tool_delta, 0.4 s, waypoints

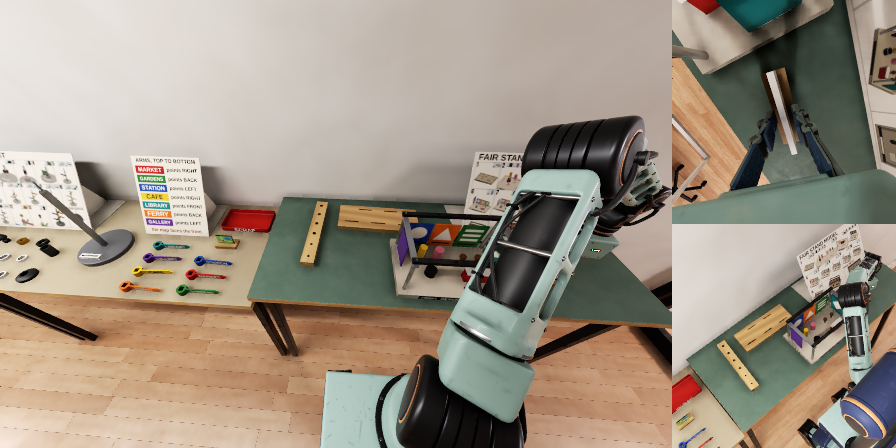R 612 566 366, 0 100 0, 22 0 98, 28. Base. Camera 617, 0 72 70, 100 0 0

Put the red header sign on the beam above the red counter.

R500500500499500499472
